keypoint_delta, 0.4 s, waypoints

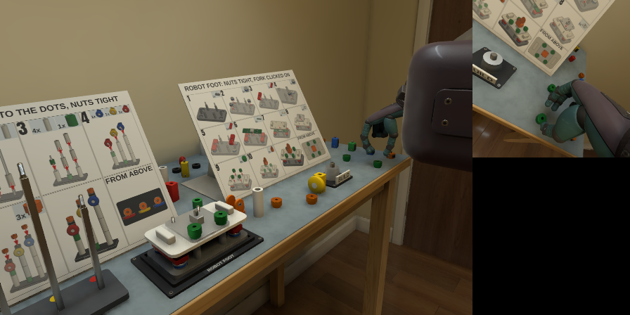R 375 277 837, 0 100 -1, -67 1 75, 29, tips 15 25 125, 24 69 126, 6 69 125, -10 40 66, -21 39 60. Base. Camera 329, -2 31 95, 100 6 0

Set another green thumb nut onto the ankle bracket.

R502536503497500504501500495t499500500i500501500m500500500r500500500l500500500 B500500500
